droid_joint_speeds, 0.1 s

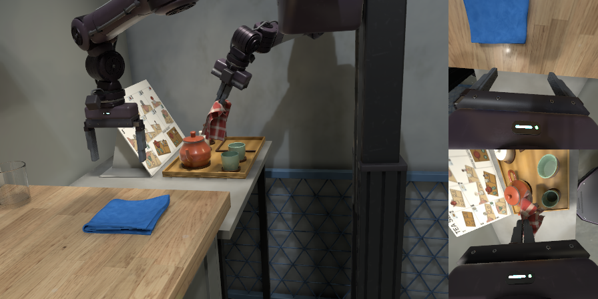R joints -18 55 -36 140 3 -81 -17, 332 -193 243, 46 -13 -88, -84 25 -48, 3. L joints 75 42 -93 83 -75 -10 34, 511 229 209, 0 0 -100, 99 -10 0, 110. Torso joints 930. Base. Camera 111 1169 515, 15 -94 -30, -99 -14 -7

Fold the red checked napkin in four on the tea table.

[1.34, -0.44, -1.21, -0.43, -0.45, -0.43, 0.58, 0.98, 0.00, 0.00, 0.00, -0.01, 0.00, 0.00, -0.01, 0.00, 0.001, 0.000, 0.000, 0.00]
